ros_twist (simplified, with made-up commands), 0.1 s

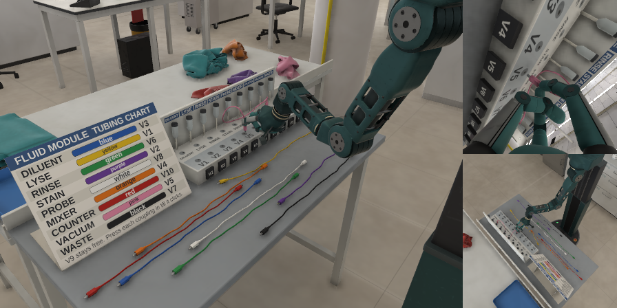R 622 -118 986, 88 2 -47, 47 5 88, 13, tips 0 29 106, 7 4 151, -7 4 151. Base. Camera -168 782 1625, 59 -60 -54, -72 -69 0

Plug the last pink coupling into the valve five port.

twist: {linear: {x: 0.018, y: -0.010, z: -0.018}, angular: {x: 0.00, y: 0.00, z: 0.00}}
gripper: {position: 0.010}
thumb: {thumb_x: 0.000, thumb_y: 0.000, thumb_z: 0.000}
index: {index_x: 0.000, index_y: 0.000, index_z: 0.000}
middle: {middle_x: 0.000, middle_y: 0.000, middle_z: 0.000}
cmd_vel: {linear: {x: 0.000, y: 0.000}, angular: {z: 0.00}}
